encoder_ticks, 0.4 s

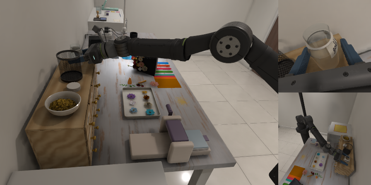R joints -50 73 29 75 29 97, 557 805 236, 17 94 -31, 98 -18 0, 72. Camera -201 647 579, 81 -15 -57, -13 -99 8
1479,2881,2381,2906,2380,3147,72

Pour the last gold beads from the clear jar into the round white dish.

1485,2843,2446,2954,2380,3090,61
